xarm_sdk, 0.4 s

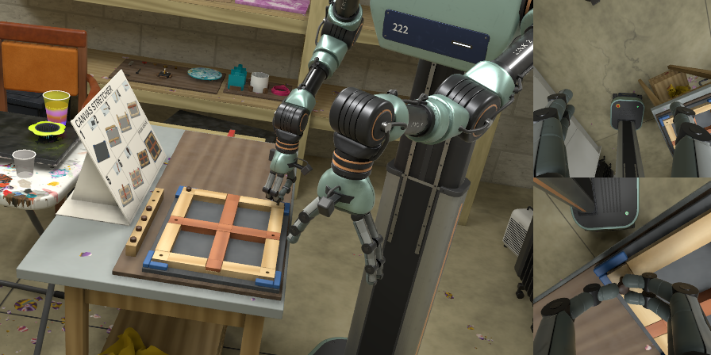R 104 -317 61, 0 0 -100, 100 0 0, 4, tips 0 -12 129, 12 9 130, -12 10 130. L 640 93 339, 0 0 -100, 0 -100 0, 126, tips 0 75 145, 12 -74 147, -12 -74 147. Base. Camera 1446 429 891, -77 -45 -45, -56 82 13
right.set_servo_cartesian([104.2, -317.5, 60.7, -179.9, 0.0, 89.8])
right.set_gripper_position(30)
right.move_thumb(0.0, -12.5, 128.6)
right.move_index(11.5, 8.8, 130.4)
right.move_middle(-11.5, 9.5, 130.5)
left.set_servo_cartesian([639.5, 93.2, 339.3, -179.9, 0.1, 0.0])
left.set_gripper_position(850)
left.move_thumb(0.0, 75.1, 145.4)
left.move_index(11.5, -74.1, 146.5)
left.move_middle(-11.5, -74.1, 146.5)
base.move(0.0, 0.0, 0.0)

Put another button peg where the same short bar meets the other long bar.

right.set_servo_cartesian([104.2, -317.7, 51.3, -180.0, 0.0, 89.8])
right.set_gripper_position(0)
right.move_thumb(0.0, -10.0, 127.5)
right.move_index(11.5, 5.7, 128.9)
right.move_middle(-11.5, 6.2, 128.6)
left.set_servo_cartesian([639.2, 93.5, 339.5, -179.9, 0.2, 0.0])
base.move(-0.1, 0.1, 0.0)
